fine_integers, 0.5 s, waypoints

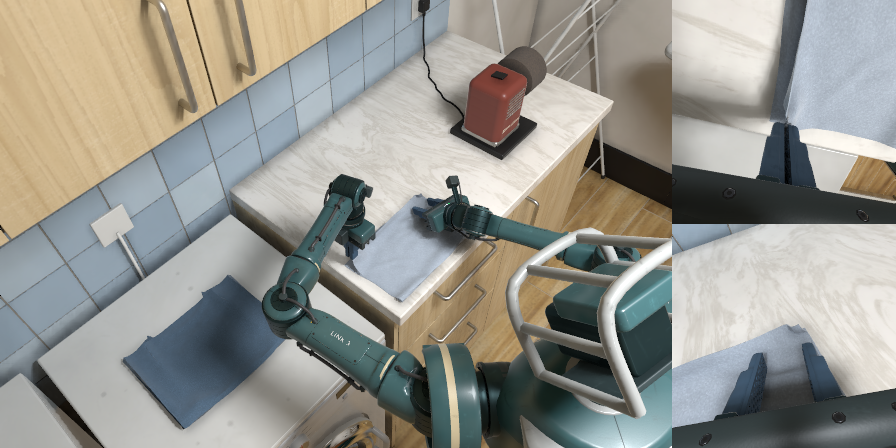R 671 164 918, 71 47 -52, 55 -83 0, 38. L 508 357 955, -3 1 -100, -69 -72 1, 2. Camera -328 339 2069, 64 4 -77, -2 -100 -7
67098,16418,91752,-24119,-7318,-13536,3800,50816,35733,95484,-29143,11638,473,244

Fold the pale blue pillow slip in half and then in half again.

68279,15604,93938,-24006,-7043,-13779,3400,50817,35725,95485,-29140,11636,477,412
